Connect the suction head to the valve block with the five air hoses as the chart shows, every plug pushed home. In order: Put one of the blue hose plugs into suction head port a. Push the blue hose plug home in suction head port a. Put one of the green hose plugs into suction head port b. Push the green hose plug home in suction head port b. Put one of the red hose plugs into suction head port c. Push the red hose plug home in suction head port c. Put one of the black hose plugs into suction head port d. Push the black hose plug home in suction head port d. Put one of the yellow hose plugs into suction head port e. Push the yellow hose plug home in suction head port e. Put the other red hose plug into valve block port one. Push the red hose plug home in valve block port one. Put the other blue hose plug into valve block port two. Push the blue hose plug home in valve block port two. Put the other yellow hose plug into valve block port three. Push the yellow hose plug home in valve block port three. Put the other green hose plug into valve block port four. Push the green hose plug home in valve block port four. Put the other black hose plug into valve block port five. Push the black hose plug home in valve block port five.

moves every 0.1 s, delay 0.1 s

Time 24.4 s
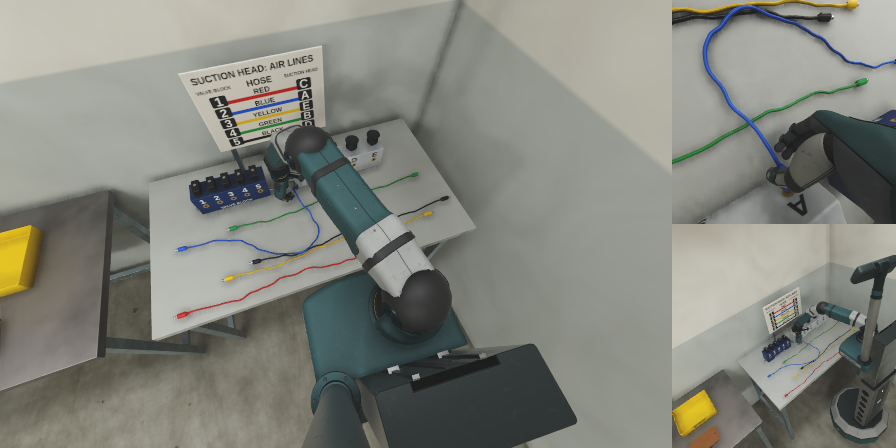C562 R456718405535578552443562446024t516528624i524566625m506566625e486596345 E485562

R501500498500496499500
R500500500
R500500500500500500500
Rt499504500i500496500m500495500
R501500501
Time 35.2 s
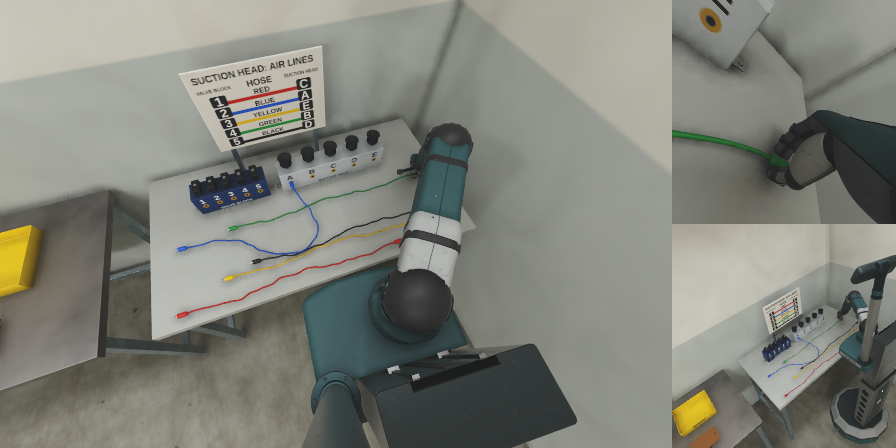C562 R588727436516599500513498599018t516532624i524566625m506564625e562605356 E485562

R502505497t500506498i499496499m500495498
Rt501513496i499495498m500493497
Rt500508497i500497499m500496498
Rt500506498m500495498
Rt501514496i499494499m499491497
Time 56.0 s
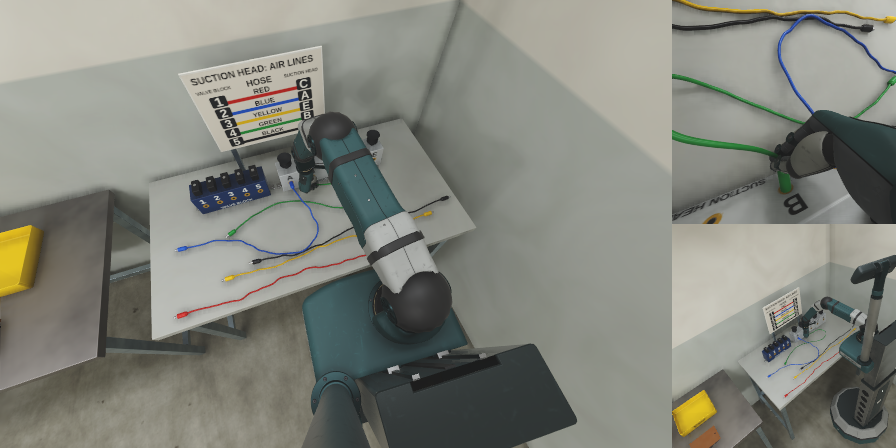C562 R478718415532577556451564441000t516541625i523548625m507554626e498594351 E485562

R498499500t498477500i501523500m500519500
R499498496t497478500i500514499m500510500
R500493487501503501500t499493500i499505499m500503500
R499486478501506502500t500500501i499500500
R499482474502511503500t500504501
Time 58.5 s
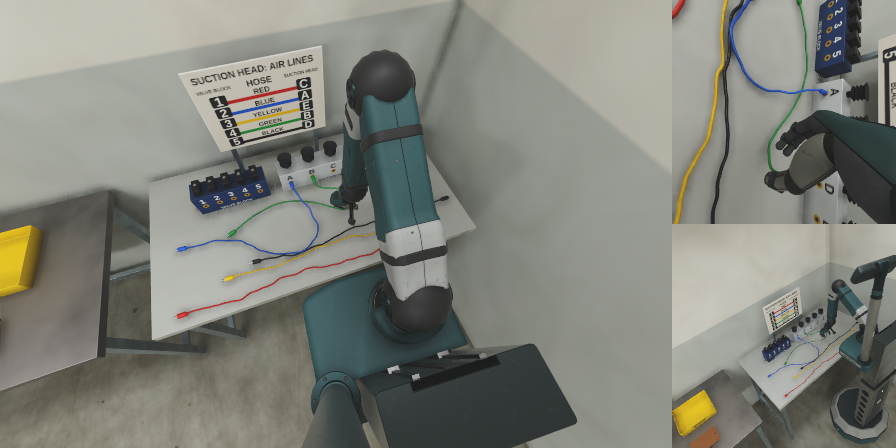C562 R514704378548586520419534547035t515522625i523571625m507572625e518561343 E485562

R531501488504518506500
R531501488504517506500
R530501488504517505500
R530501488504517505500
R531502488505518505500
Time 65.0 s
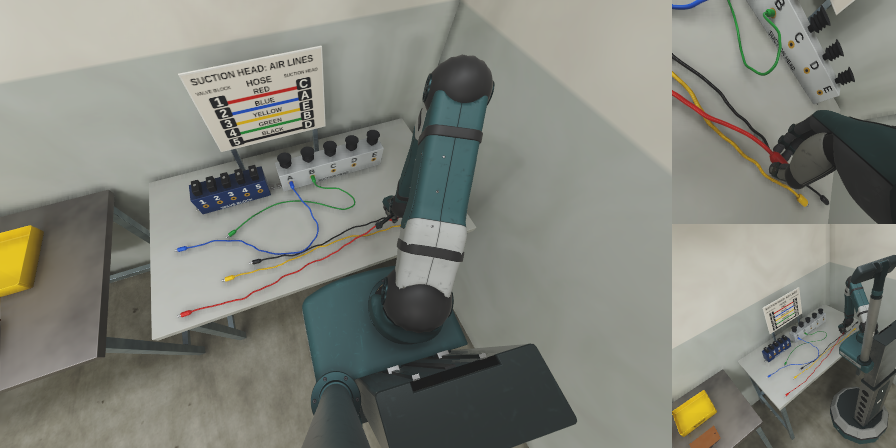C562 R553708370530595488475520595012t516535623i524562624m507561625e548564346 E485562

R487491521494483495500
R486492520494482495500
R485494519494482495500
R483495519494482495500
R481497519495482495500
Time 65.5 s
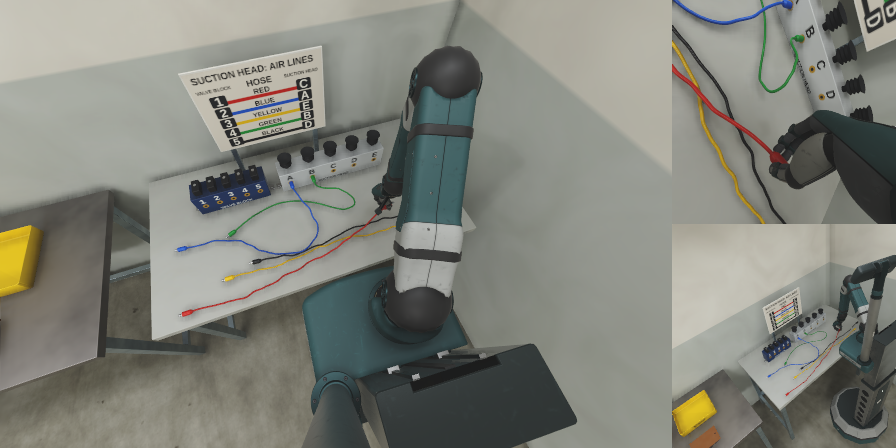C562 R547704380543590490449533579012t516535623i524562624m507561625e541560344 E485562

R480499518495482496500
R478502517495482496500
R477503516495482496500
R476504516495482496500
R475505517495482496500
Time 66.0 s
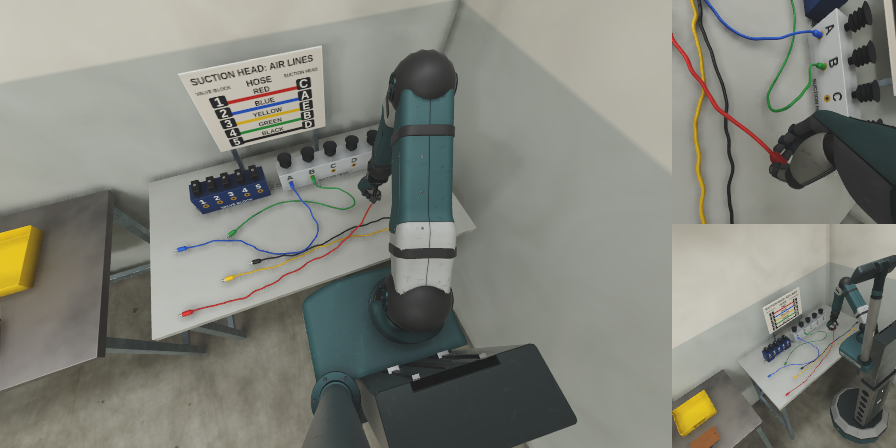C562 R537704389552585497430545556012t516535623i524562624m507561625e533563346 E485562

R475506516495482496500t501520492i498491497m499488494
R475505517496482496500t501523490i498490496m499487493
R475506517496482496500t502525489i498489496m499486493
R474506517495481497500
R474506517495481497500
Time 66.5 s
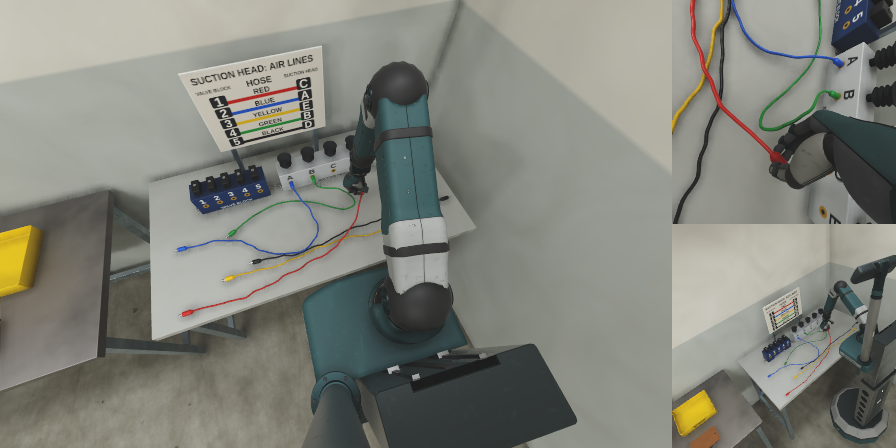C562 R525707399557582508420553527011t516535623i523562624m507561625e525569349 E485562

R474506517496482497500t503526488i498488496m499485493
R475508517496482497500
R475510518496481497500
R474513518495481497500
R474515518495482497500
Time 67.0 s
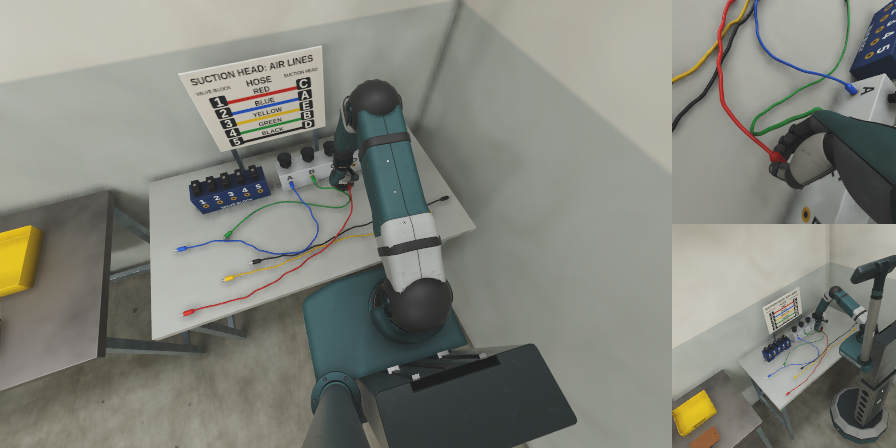C562 R512711408557580520419559495011t516536623i523562624m508561625e517578353 E485562

R478515517496485498500
R482513514497488499500
R489508508499492499500
R495503503
R499500501t502526489
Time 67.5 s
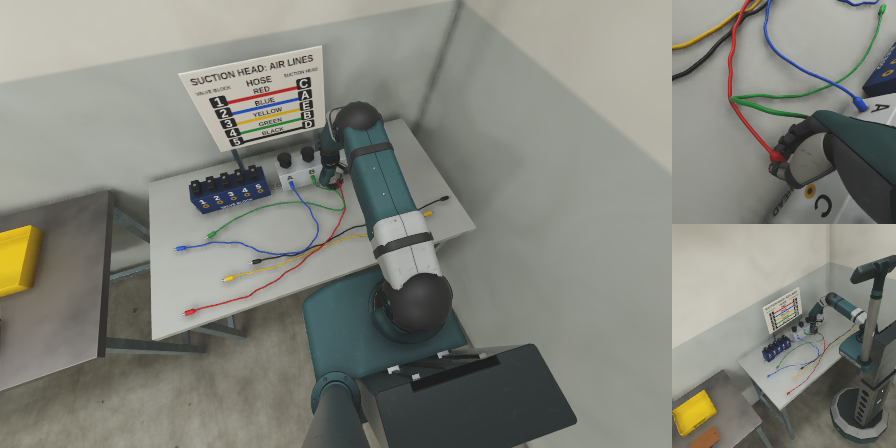C562 R503717415554579528425561474011t517536623i523562624m508561625e511591355 E485562

Rt501519493i499491497m498488495
Rt501518494i499491498m498488496
hold
Rt501519493
hold
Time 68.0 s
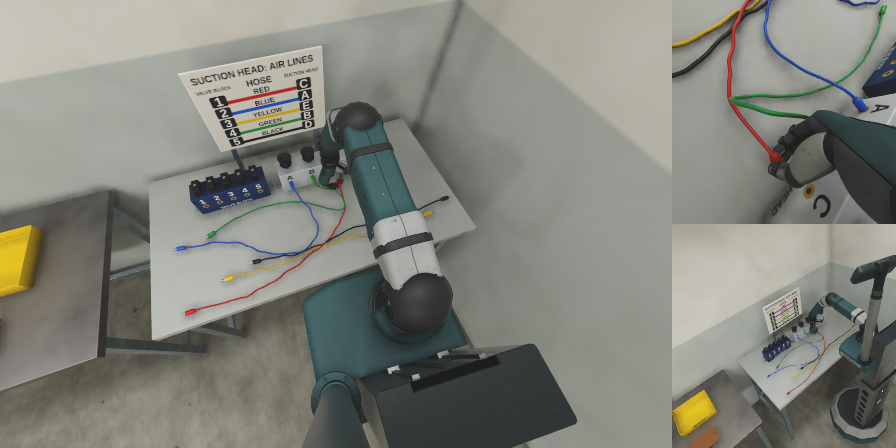C562 R503717415554579528425561474011t517535624i523562625m507560626e511591355 E485562

R498500506498498499500
R495500515495494498500
R494500520495493498500
R494500519496495499500t501523491i498489496m498486494
R495499514498497499500t501526489i498487496m498485493
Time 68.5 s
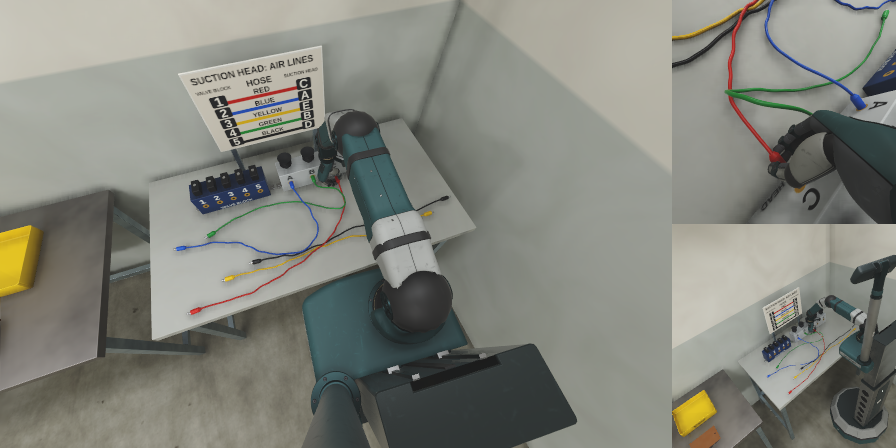C562 R501717421554580528428560466011t517535624i523562625m507560626e510597356 E485562

R496500510t502529487i498486495m499484492
R497500508t500522491i499489496m500488494
R498500507t500520493i499490497m500489495
R499500505
Rt499523491i498488496m499488494
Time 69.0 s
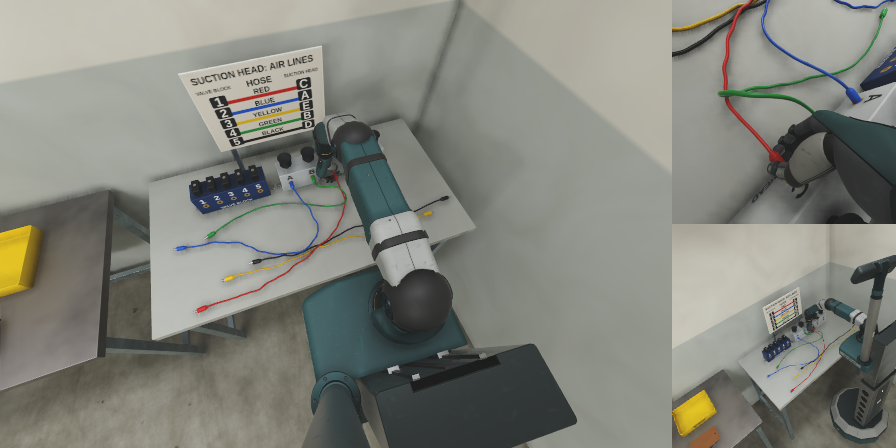C562 R499717425554580527429560463011t519535624i524563625m506559626e510604358 E485562

Rt499525489i498486495m499486493
Rt499528487i497484494m499484492
hold
R500499502
R501499499
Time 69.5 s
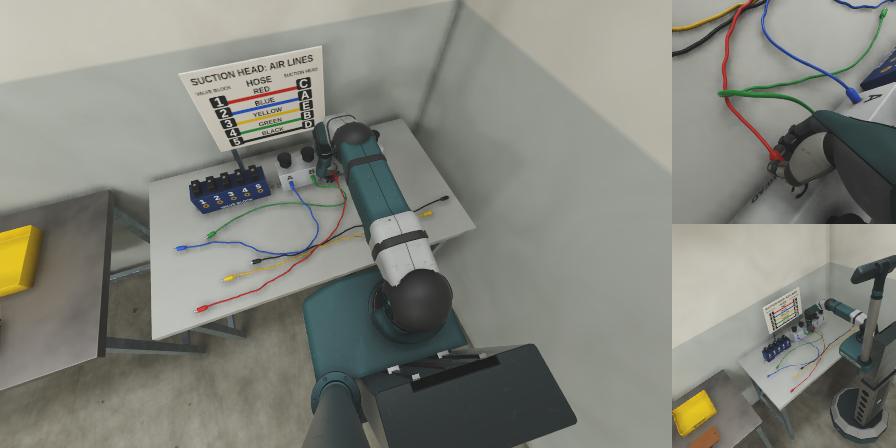C562 R499717426554580527429560463010t519536624i523563626m505559626e510605358 E485562

R502499498
R502501498
R500502500t497520492i499488496m501488495
R499501502t497519493m501489495
R498500504
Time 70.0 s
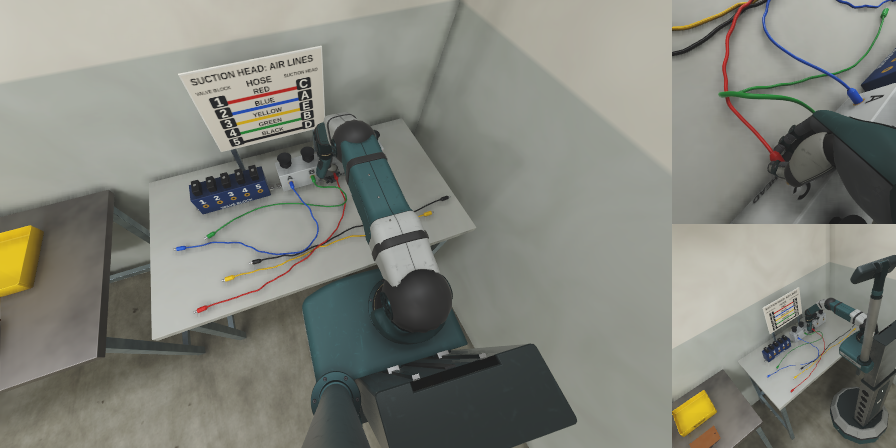C562 R499718425554580527429560463011t518536624i523563625m506559626e510604357 E485562

R499500504
R498500504t497523491i499487496m499488494
R499500504t497526489i498486495m499486493
Rt498528487i498484494m498485492
Rt497528487
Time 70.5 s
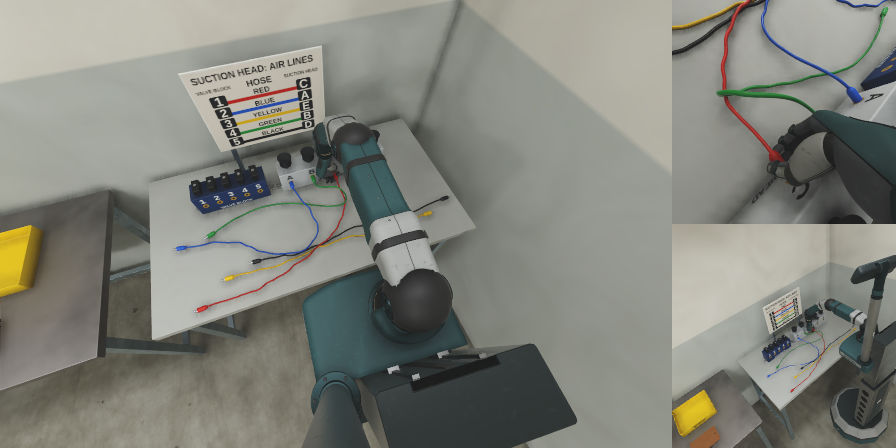C562 R499718426554580527429560463011t519535624i524563625m507559626e510605358 E485562

hold
R500499502
R501499499
R501498498
R500496498
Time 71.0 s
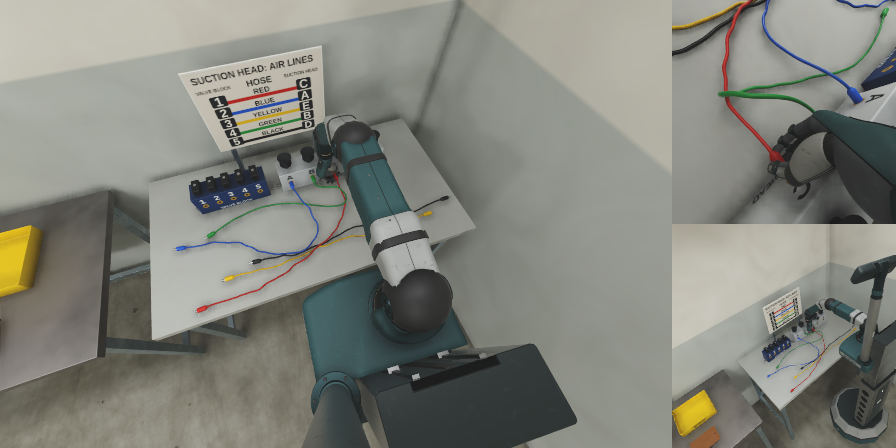C562 R500718425554580527429560463010t517536624i524562625m505559626e510604357 E485562

R500496500t497520491i498489496m501488494
R499497502t497519492m501489495
R499499504
R498500505t498522492
Rt498525490i497488496m500487494
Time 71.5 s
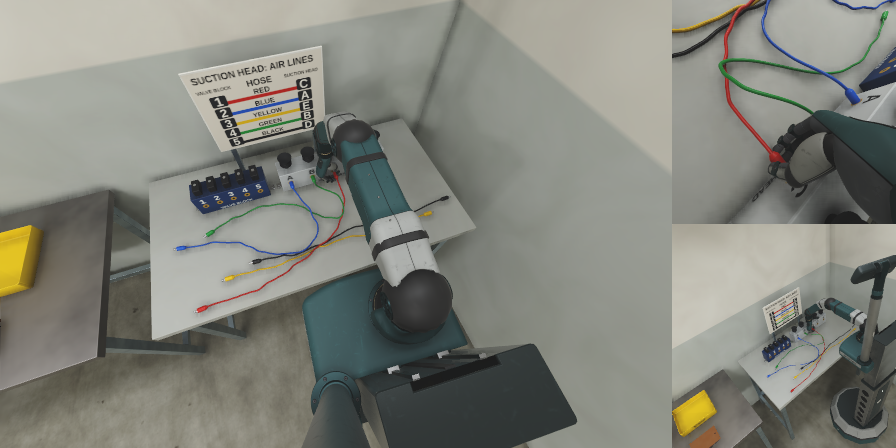C562 R499716425554580527429560463011t517535624i525562625m506559626e510603357 E485562

Rt498527488i497486495m500486493
R499499504t498528487i497485494m499485493
hold
hold
R500499501
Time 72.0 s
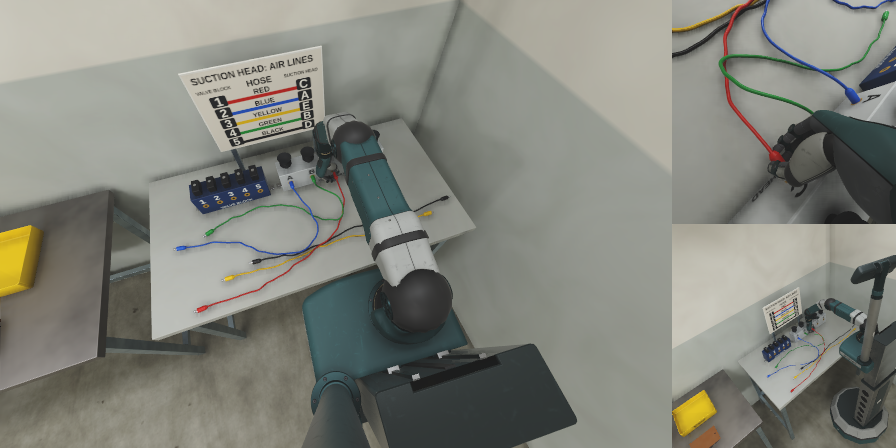C562 R499717426554580527429560463010t518536624i525563625m506559626e510604358 E485562

R501499498
R502501498
R503503500
R501503502t498521491i497488496m500487494
R499501503t497519493i498489497m500488495
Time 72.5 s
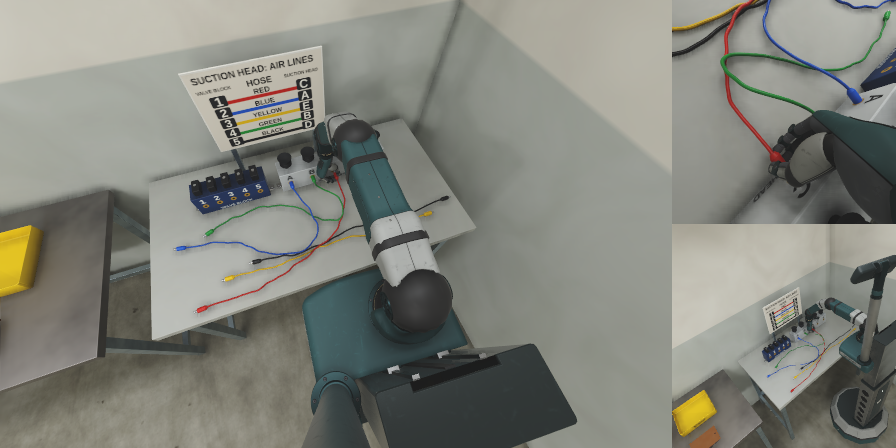C562 R500717425554580527429560463010t517536624i524562625m506560626e510603357 E485562

R498500504
R498499505t498522491i498487496m500487494
Rt498526489i497486495m500486493
Rt498529487i497484494m499485493
hold
Rm498486493
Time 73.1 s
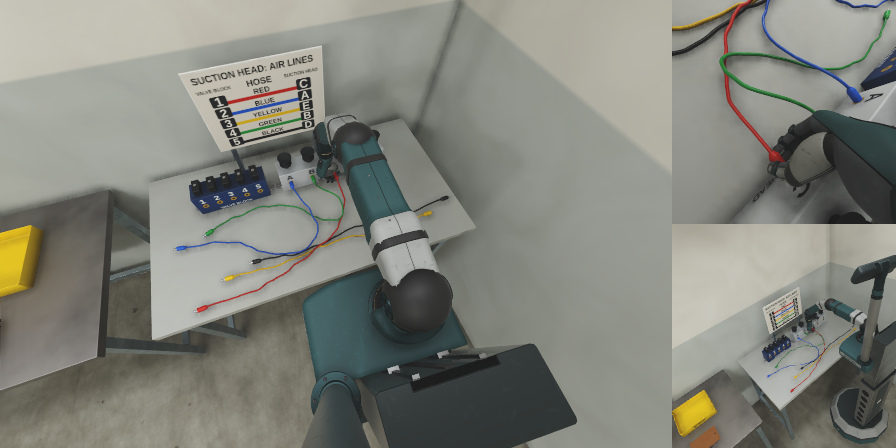C562 R500717426554580527429560463010t518535624i524562625m507559626e510605358 E485562

Rm499485493
R500499501
R501499498
R499500497
R497500498t498526489i497487495m498487493
R496500500t498520492i497490496m498489495
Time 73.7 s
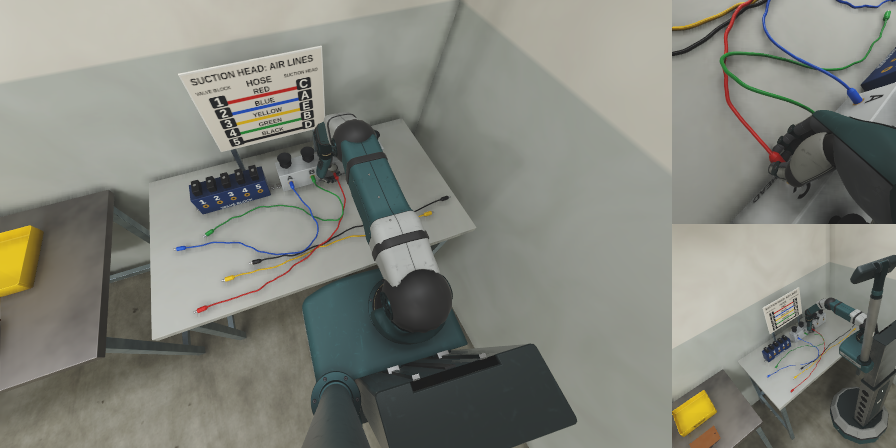C562 R499717425554580528429560464010t516535624i524561625m508560626e510603357 E485562

R498500503
R498500505t499521491i498489496m499488494
R498499506t499524489i498487495m500486493
Rt499527488i498485494m499485492
Rt499528487i497484494m499484492
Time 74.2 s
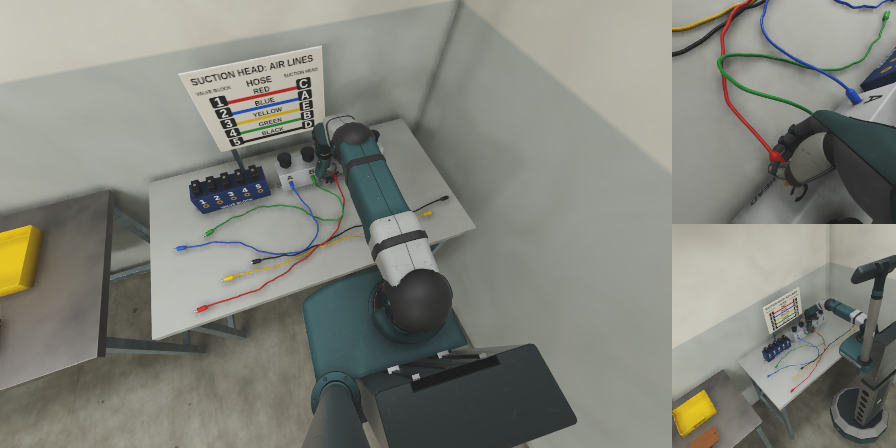C562 R499717425554580527429560463011t517535624i524562625m507560626e509605358 E485562

hold
hold
R500499501
R502499499
R503498499
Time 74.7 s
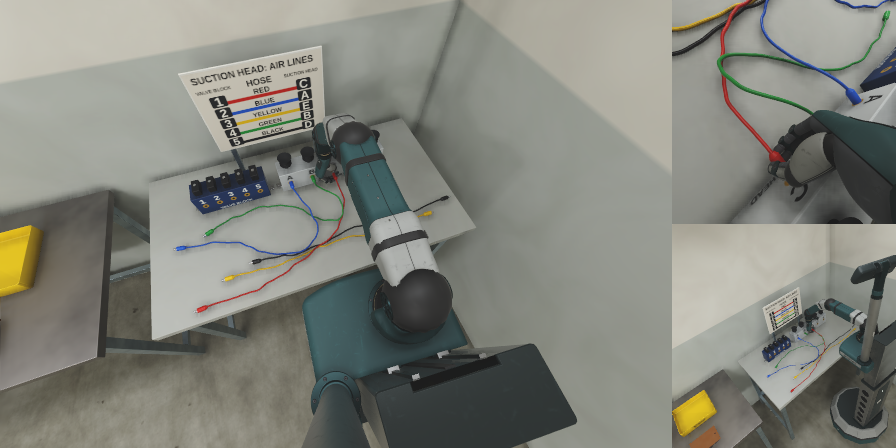C562 R499717425554580527429560463011t517535624i523562625m507559626e509605357 E485562

R504497501t499525489i498486495m498486493
R503498502t498520492i499489496m499489495
R501499503i499489497
R499500504
R498500505t498523491i498488496m499488494
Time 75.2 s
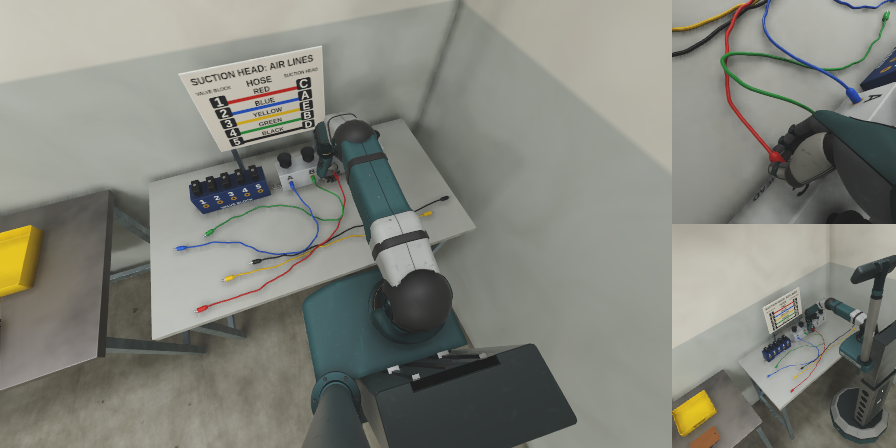C562 R500717425554580527429560463011t517535624i524562625m507560626e510603357 E485562

Rt498526489i498486495m498486494
Rt498528487i497484494m498485493
hold
hold
R500499501
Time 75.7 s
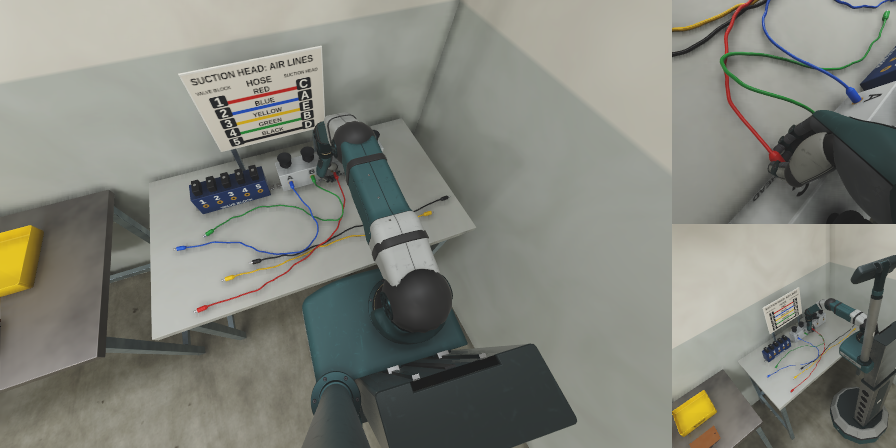C562 R500717426554580527429560463011t518536624i523563625m507560626e510605358 E485562

R501499498
R499499498
R497500498
R496500500t498521492i499488496m499487494
R497500502t498519493i499489496m499488495
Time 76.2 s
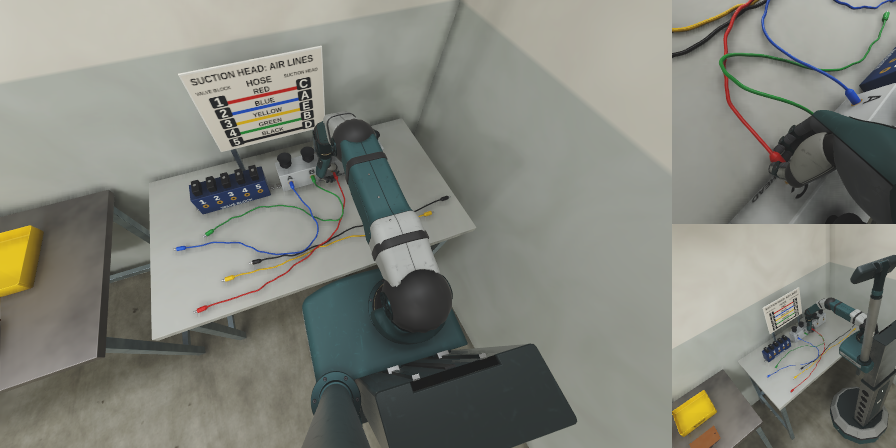C562 R499717425554580528429560464011t516536624i523562625m506560626e510603357 E485562

R498500504
R499499504
R499499503t499524490i499488496m500487494
Rt500526489i498487496m500486493
Rt500529487i498485495m499485492
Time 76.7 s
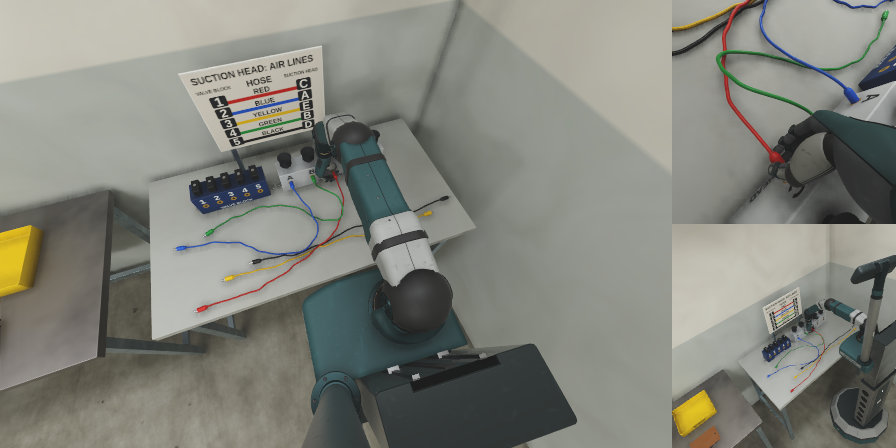C562 R498717426554580527429560463011t516535624i524562625m507559626e509605357 E485562

hold
Ri498485494
R499499504
R498499506
R498499507
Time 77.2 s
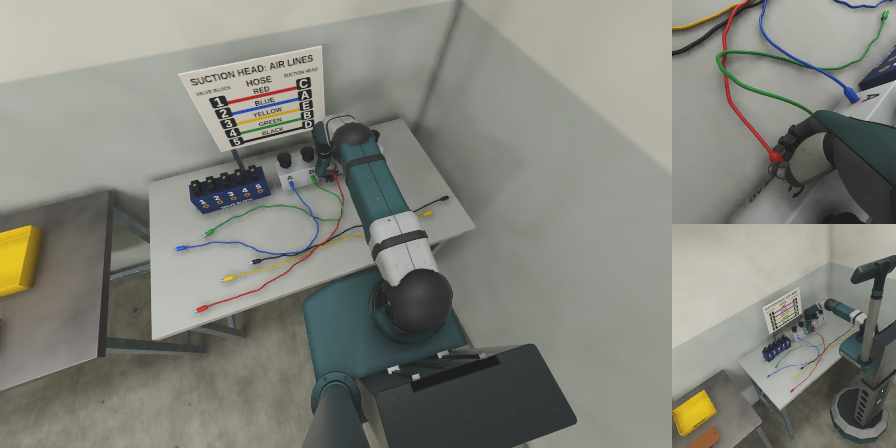C562 R498717426554580527429560463010t517535624i524562625m506559626e509605357 E485562

R498499507
hold
hold
R499499504t499522491i498488496m500488494
Rt499508498i499496499m500496499
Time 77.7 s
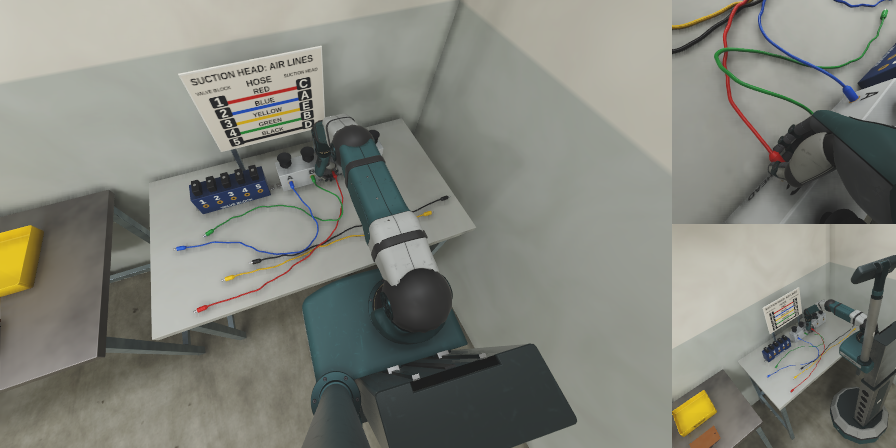C562 R498717427554580527429560463011t517535624i524562625m506559626e509607358 E485562

R499499503t500499500i500501500m500501500
R499499502t500497500i500503500m499503500
R500500501t499495500i500505500m499505500
R501500498500499500500t498494500i500505500m500507499
R503501494501493500500t497495500i500502500m501505499
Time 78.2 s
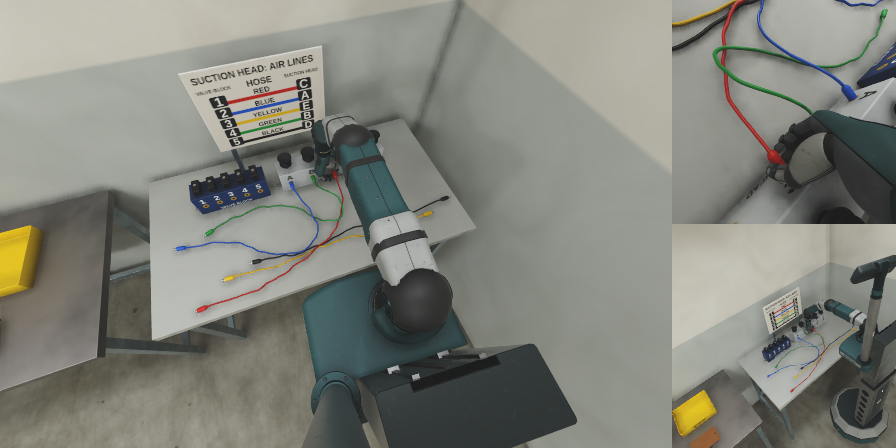C562 R498717427554580528429560463019t518531624i524567625m505564626e509606357 E485562

R505501490503487501500i500499500m501502499
R506502489504484501500t499499500
R506501489504484500500
R505502490503484500500
R505502491503483500500
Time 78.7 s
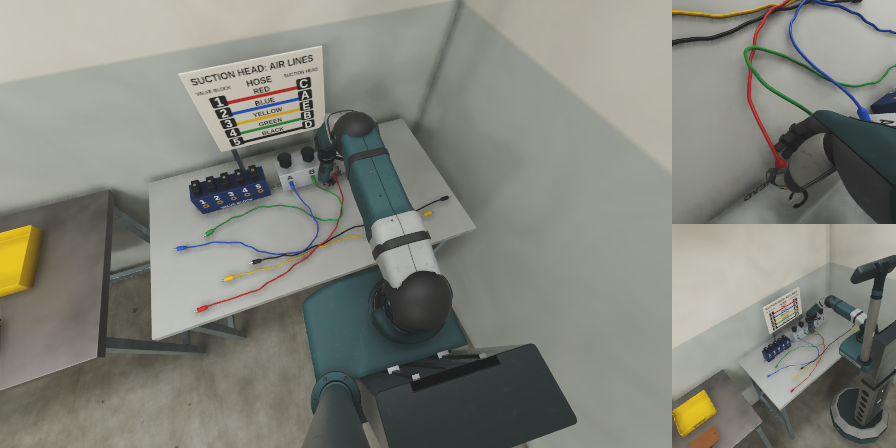C562 R500717423544578543439562451025t515527624i524567625m506567625e510598356 E485562

R504502492503483500500
R504501494503485500500
R502500497502491500500
R501500498501496500500
hold
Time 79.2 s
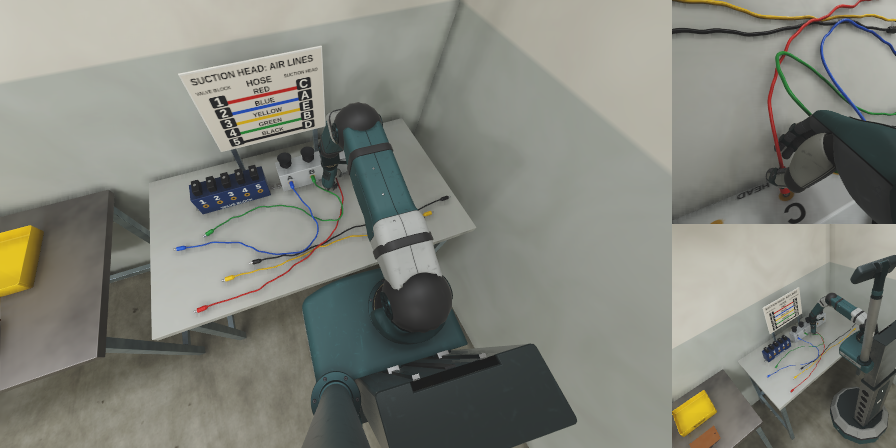C562 R501718421533576556452565441025t515527624i524567625m506567625e511592356 E485562

R500500500
Rt500505500i500495500m500496500
R499500500
R498501500i500494500m500495500
Rt500504500i500494500m500495500
Rt500504500i500494500m500495500
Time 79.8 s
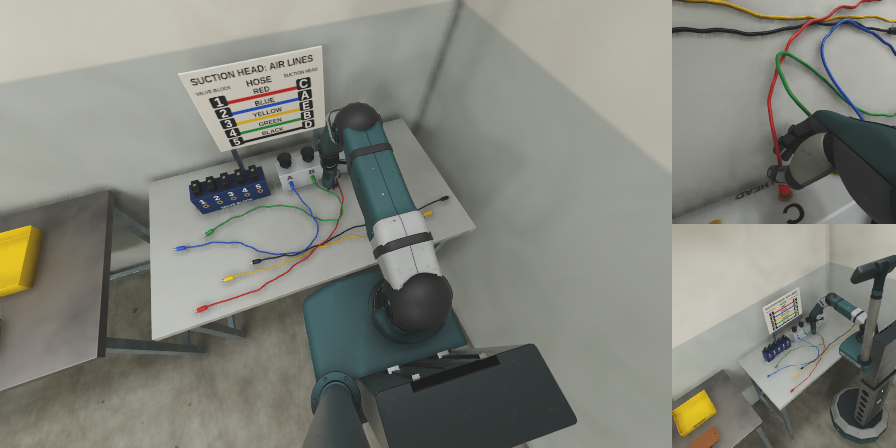C562 R501718420533576557452565441016t516531624i524562626m506563625e510592355 E485562

Rt499504500i500494500m500495500
Rt499499500i500493499m500495500
Ri499493499m500495500
Ri499492499m500495500
Ri499493499m500495500
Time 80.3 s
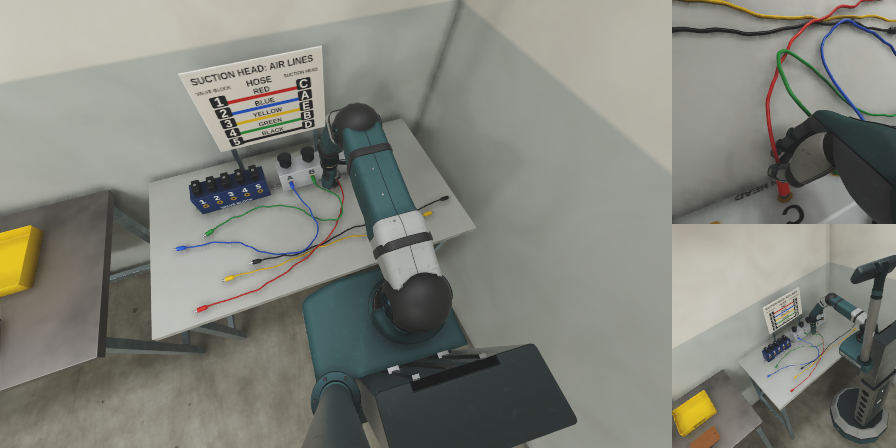C562 R501718420533576556452565441008t516532625i525555626m506555625e510592356 E485562

Ri499493498m500495500
Ri499496499m500495500
Rt500511497i498493497m500497498
R499499503t502529489i495485494m499490493
R499499504t505543478i492477489m498483488
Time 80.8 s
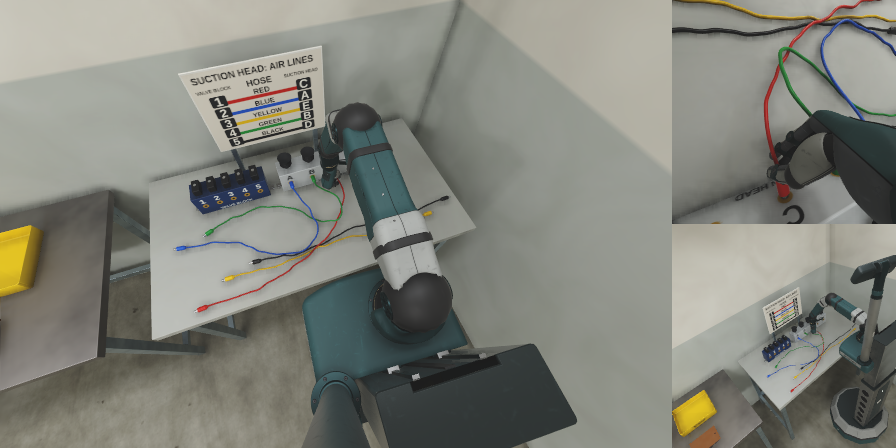C562 R501718420533576556452565441004t516531625i525551626m506549625e510592356 E485562

R498499506t506545474i491476487m497480486
R497499509t506545473m496479486
R497499512i491477487
R496499514t506544474
R496497515m497479487
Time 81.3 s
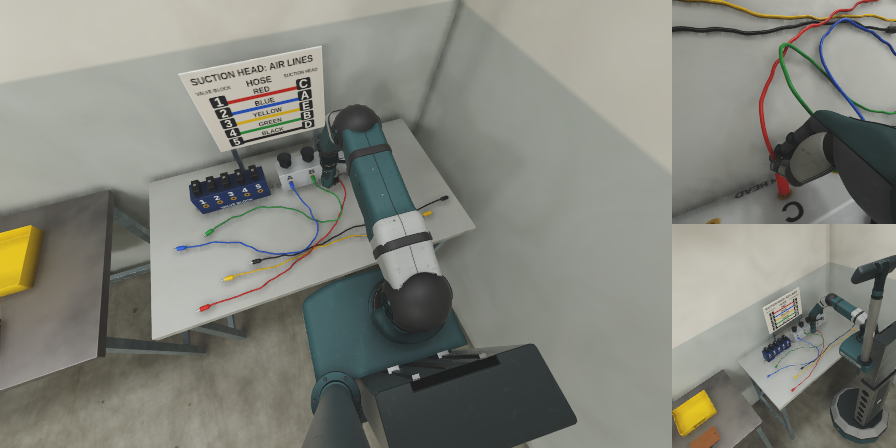C562 R500718422533576556452564441000t517540622i524547625m506548624e510593356 E485562

R496497515
R498496513
R498495513
R499494514
hold
